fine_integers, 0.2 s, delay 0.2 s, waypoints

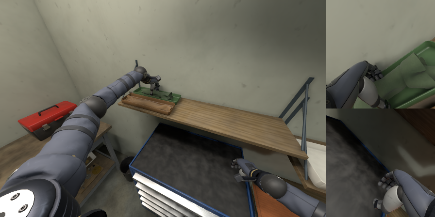R 566 -189 1048, 15 5 -99, 94 30 15, 38, tips 15 21 124, 21 73 126, 4 73 125, -12 73 121, -27 75 109. L 766 411 1310, 17 1 -99, -99 -2 -17, 61, tips 10 5 124, 21 -71 125, 4 -72 125, -13 -73 122, -28 -75 109. Base. Head 26 34. Camera 129 39 1667, 74 36 -57, 44 -90 0
56644,-18868,104754,17996,24560,1904,3765,1499,2054,12407,2104,7318,12554,382,7321,12499,-1208,7341,12117,-2714,7549,10939,76650,41095,131028,-21521,21079,-1764,6110,989,466,12395,2071,-7116,12544,396,-7172,12545,-1288,-7299,12199,-2792,-7474,10886,0,0,0,4514,6014

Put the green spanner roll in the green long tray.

56683,-18896,104743,17956,24606,1842,3752,1508,2053,12396,2119,7405,12477,393,7368,12586,-1205,7346,12113,-2704,7572,10890,76694,41087,132304,-21519,20965,-1955,6198,953,584,12388,2072,-7274,12526,414,-7144,12567,-1290,-7319,12203,-2795,-7538,10885,-2,0,0,4490,6027
